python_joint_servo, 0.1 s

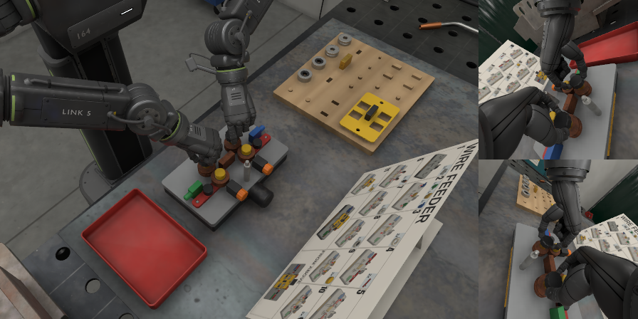R joints 113 34 -125 108 88 -29 22, 513 -53 103, 0 -2 -100, 60 80 -2, 14, tips 14 21 104, 12 58 105, 6 37 56, -8 34 51, -18 33 45. L joints 105 33 -114 113 61 -48 63, 506 33 103, -1 0 -100, -85 53 1, 13, tips 11 -22 104, 14 -59 105, 5 -37 56, -8 -34 51, -18 -33 45. Torso joints 707. Base. Camera 905 -339 778, -41 40 -82, 70 71 0
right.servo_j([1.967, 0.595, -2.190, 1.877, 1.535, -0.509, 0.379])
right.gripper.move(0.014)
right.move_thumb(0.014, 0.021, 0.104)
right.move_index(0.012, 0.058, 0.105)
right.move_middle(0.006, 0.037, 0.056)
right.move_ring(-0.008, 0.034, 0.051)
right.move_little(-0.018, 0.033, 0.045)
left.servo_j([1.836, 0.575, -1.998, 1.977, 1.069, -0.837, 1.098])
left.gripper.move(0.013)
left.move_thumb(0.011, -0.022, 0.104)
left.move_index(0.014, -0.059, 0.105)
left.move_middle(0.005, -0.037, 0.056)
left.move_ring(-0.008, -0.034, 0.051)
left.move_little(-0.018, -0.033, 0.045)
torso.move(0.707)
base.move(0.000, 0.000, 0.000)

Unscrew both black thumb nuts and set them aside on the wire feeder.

right.servo_j([1.736, 0.644, -1.909, 1.673, 2.046, -0.757, -0.623])
right.gripper.move(0.000)
right.move_thumb(0.013, 0.040, 0.098)
right.move_index(0.016, 0.037, 0.098)
right.move_middle(0.006, 0.037, 0.054)
right.move_ring(-0.008, 0.034, 0.049)
right.move_little(-0.018, 0.034, 0.044)
left.servo_j([1.816, 0.456, -1.960, 1.992, 0.967, -1.210, 1.661])
left.gripper.move(0.000)
left.move_thumb(0.016, -0.042, 0.098)
left.move_index(0.016, -0.039, 0.098)
left.move_middle(0.005, -0.037, 0.054)
left.move_ring(-0.008, -0.034, 0.049)
left.move_little(-0.018, -0.033, 0.044)
torso.move(0.708)
